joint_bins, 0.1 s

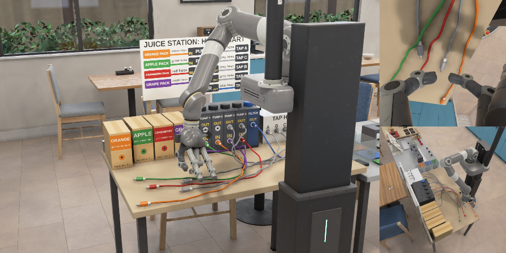R joints -9 76 47 125 -119 47 -73, 245 344 880, -7 10 -99, -96 -28 4, 22, tips 0 -24 158, 30 125 157, 0 21 160, -30 124 157. Torso joints 979. Base. Camera -1181 764 1508, 92 -28 -29, -30 -96 -2

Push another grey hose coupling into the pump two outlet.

127 129 128 127 129 127 127 37 128 128 128 128 128 128 128 128 128 128 128 128 128 128 128 128
